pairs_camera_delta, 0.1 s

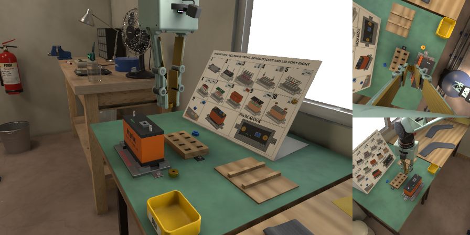R -20 -52 604, -2 94 34, -75 21 -62, 24. Camera 325, 2 -94 -34

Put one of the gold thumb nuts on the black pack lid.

position x=-18 y=-5 z=+7 rotation rx=+0.0 ry=-8.7 rz=-2.4 grip=-10
